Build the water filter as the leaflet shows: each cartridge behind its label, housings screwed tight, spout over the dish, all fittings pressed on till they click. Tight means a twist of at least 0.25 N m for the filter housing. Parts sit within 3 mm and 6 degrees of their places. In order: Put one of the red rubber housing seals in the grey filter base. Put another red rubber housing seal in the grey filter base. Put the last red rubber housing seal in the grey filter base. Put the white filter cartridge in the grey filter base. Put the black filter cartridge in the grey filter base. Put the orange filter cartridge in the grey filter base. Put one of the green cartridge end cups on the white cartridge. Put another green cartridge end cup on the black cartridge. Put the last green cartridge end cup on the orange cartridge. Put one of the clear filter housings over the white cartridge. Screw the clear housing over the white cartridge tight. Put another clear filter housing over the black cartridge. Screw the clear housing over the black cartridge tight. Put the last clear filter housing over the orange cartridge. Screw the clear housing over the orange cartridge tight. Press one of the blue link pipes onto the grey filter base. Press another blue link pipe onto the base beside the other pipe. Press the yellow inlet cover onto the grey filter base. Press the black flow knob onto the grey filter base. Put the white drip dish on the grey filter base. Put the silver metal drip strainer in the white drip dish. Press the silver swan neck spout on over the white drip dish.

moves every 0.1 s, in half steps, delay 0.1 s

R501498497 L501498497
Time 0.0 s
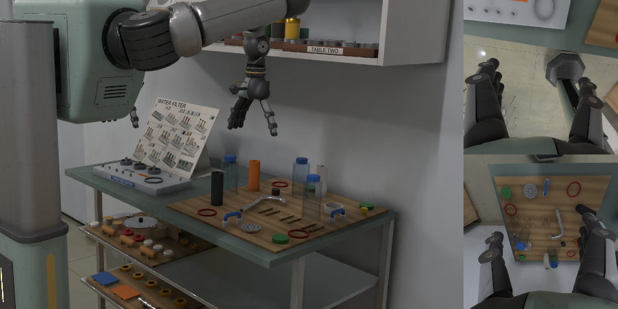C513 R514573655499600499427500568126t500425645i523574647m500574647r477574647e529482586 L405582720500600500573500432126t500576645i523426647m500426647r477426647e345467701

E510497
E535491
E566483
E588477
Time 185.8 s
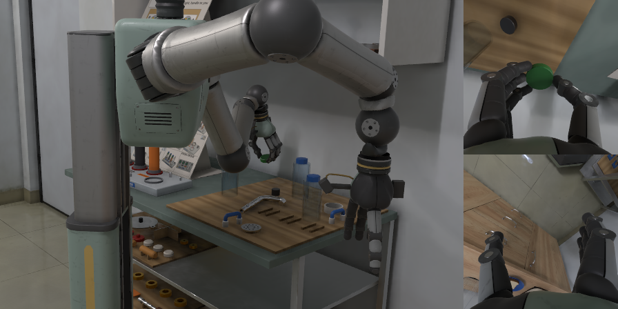C513 R562599497499600500503500600126t500425645i523574647m500574647r477574647e516498449 L529616749518596522418503557042t500528645i523477646m500469647r477479646e499597659

hold
hold
hold
hold
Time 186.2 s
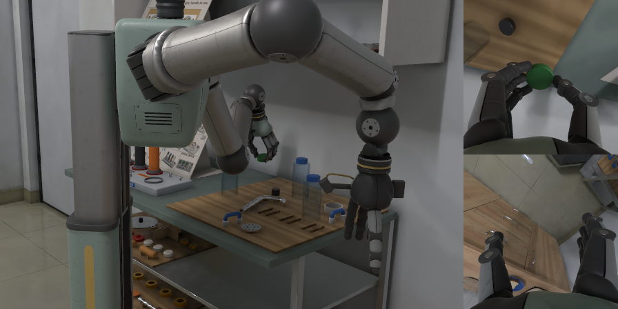C513 R562599498499600500503500600126t500425645i523574647m500574647r477574647e516498449 L527615748518596522417503555042t500528645i523477646m500469647r477479646e499597658

hold
L500498500
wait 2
L497498500
hold
B498501500
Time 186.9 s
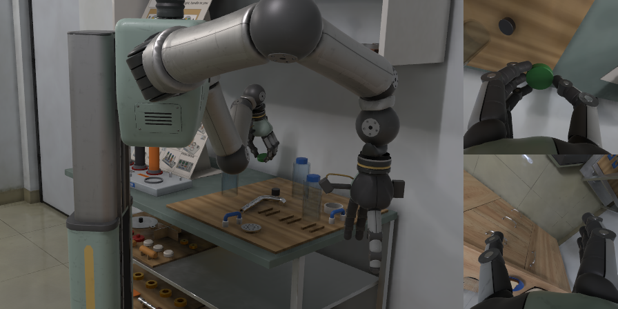C513 R562599498499600500503500600126t500425645i523574647m500574647r477574647e516498449 L527615749518596522417503556042t500528645i523477646m500469647r477479646e499597659

B490503500
B479506499
B468509499
B458512499
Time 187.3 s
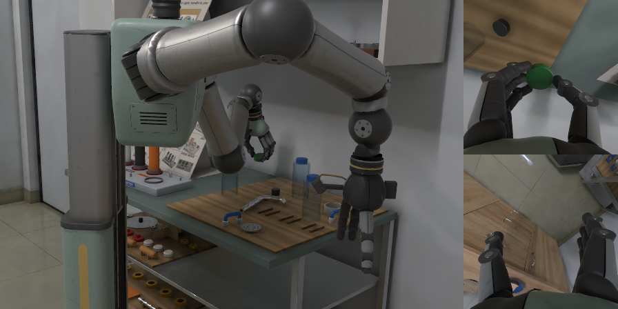C513 R557600499498600500503500600126t500425645i523574647m500574647r477574647e511498450 L523615750517596522417502556042t500528645i523477646m500469647r477479646e495597660

B449514499
B443516498
Lr500502499 B440517498
B438518498
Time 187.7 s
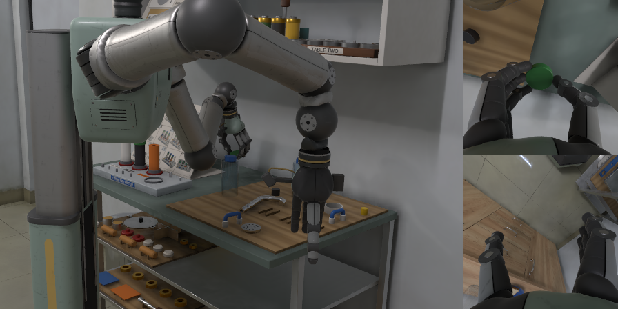C513 R536599505499600500503500600126t500425645i523574647m500574647r477574647e490498457 L503615756518596522417503556042t500528645i523477646m500469647r477479646e474597666

B439518499
B442517499
B448515498
B456513498
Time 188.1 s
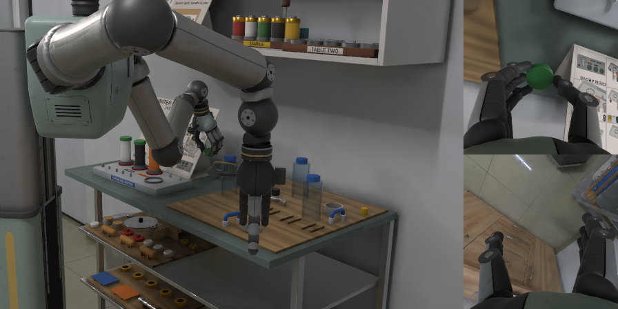C513 R507599514499600500504500600126t500425645i523574647m500574647r477574647e463498465 L475615766518596522417503556042t500528645i523477646m500469647r477479645e448597675

B465510499
B475507500
B487504500
hold
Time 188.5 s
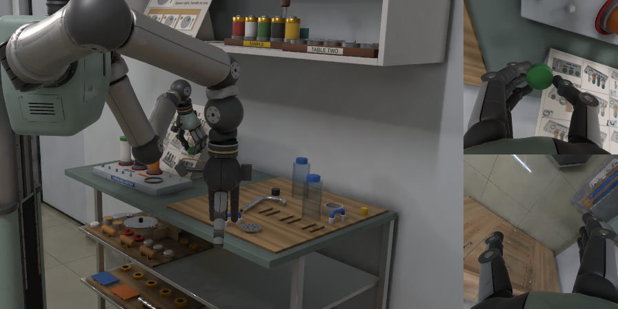C513 R493599519499600500504500600126t500425645i523574647m500574647r477574647e447498471 L461615770518596521418503557042t500528645i523477646m500469647r477479645e433597680

hold
hold
hold
hold
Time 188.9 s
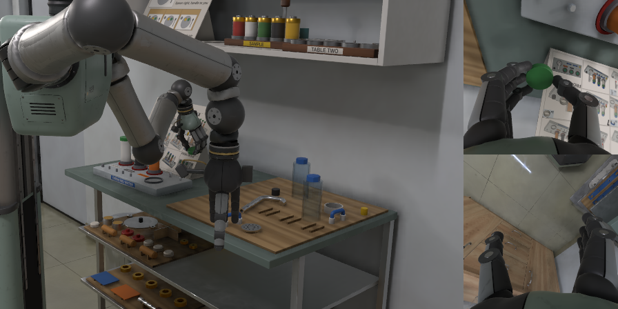C513 R494599518498600500504500600126t500425645i523574647m500574647r477574647e446498471 L462615770518596522418502557042t500528645i523477646m500469647r477479645e432597680

hold
hold
hold
hold
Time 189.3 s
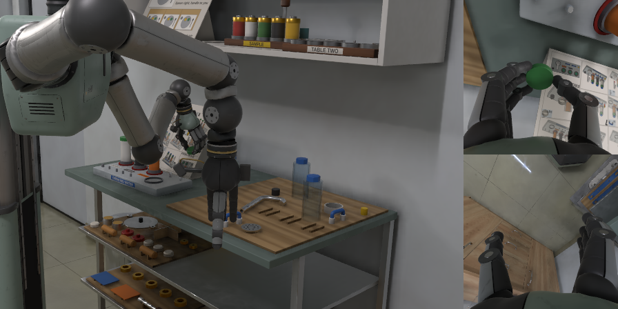C513 R493599518499600500504500600126t500425645i523574647m500574647r477574647e446498471 L461615770518596522418503557042t500528645i523477646m500469647r477479645e432597680

R498492499e502494501 L497492500e500494500
R496480499e502482501 L496480499e500482500
R496466499e502468501 L497466500e497468500
R497456500e502460501 L498456499e499460502
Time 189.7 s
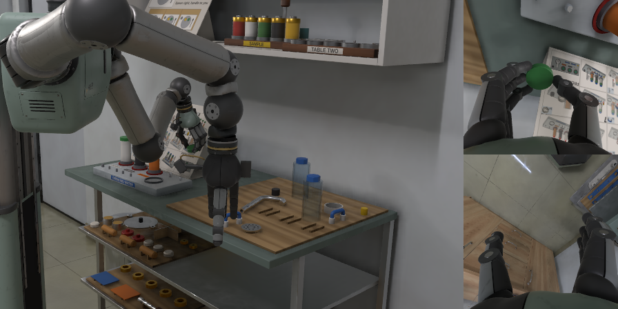C513 R493596518499600500504500600126t500425645i523574647m500574647r477574647e446496471 L461612770518596522418503557042t500528645i523477646m500469647r477479645e432595680

R498450499e502456501 L498448499e503458502
R498450499e502456501 L498448499e503458502
R498456499e502460501 L498456499e500460500
R497460500e503462502 L498460499m500516496e500460500
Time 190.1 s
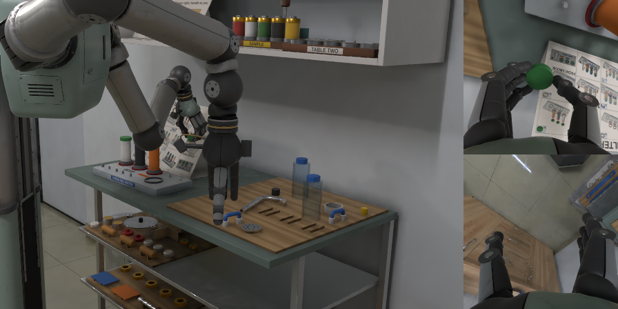C513 R493585518499600500504500600126t500425645i523574647m500574647r477574647e445487470 L462602770518596522418503557042t500528645i523477646m500469647r477479645e433586681

R498460499e503460502 L498458499e500460500
R498458499e503458502 L497456500e499458502
R496458499e502460501 L497458500e497460500
R496458499e502460501 L498458499e497460500
